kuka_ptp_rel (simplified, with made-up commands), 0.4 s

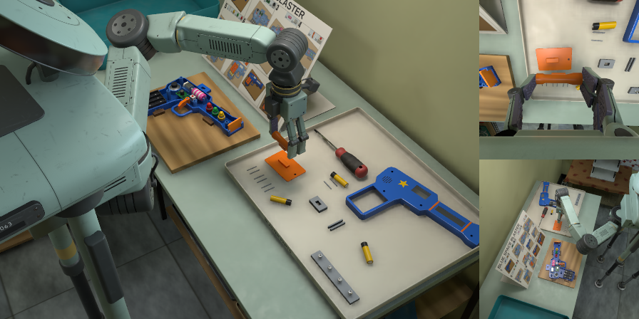R joints -58 108 74 119 66 94 -59, 617 -42 113, 1 -1 -100, -10 -99 1, 77. Torso joints 555. Base. Camera -41 -734 1004, 43 56 -71, 78 -62 -3

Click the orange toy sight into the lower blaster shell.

PTP_REL {A1 -12.70, A2 -4.01, A3 -0.96, A4 -3.03, A5 3.32, A6 4.16, A7 13.27}
GRIP(65.6)
